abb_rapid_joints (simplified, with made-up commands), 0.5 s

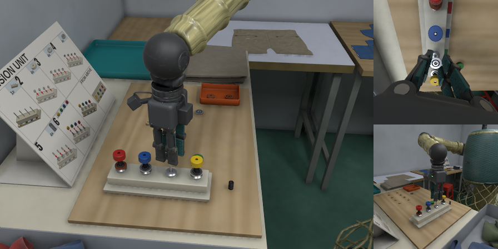R joints 99 -4 76 80 -79 -78 -100, 678 314 918, 0 0 -100, 5 -100 0, 23. Torso joints 630. Base. Camera 374 843 1426, 36 -73 -58, -90 -44 0
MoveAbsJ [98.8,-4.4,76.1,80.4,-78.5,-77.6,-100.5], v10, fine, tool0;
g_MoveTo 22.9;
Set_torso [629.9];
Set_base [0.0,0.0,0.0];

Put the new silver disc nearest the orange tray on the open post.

MoveAbsJ [98.4,-4.5,75.5,80.3,-78.8,-76.9,-100.4], v20, fine, tool0;
g_MoveTo 18.8;
Set_base [0.2,0.0,0.0];
